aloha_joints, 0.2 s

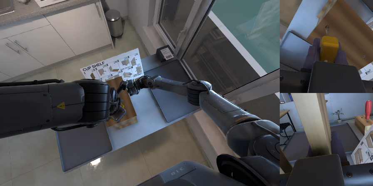R joints 42 20 -84 46 -8 62 37, 506 11 220, 3 100 1, 100 -3 0, 20. L joints 132 6 -126 127 -42 18 -38, 328 33 443, -1 0 -100, 89 45 -1, 26. Torso joints 658. Base. Camera 209 -21 963, 30 -13 -94, -40 -92 0
[2.306, 0.107, -2.192, 2.219, -0.740, 0.316, -0.661, 0.27, 0.737, 0.344, -1.474, 0.811, -0.131, 1.085, 0.653, 0.22, 0.658, 0.000, 0.000, 0.000]

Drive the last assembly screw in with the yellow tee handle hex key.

[2.264, 0.128, -2.150, 2.214, -0.808, 0.305, -0.210, 0.00, 0.741, 0.343, -1.479, 0.809, -0.134, 1.087, 0.653, 0.00, 0.658, 0.000, 0.000, 0.000]
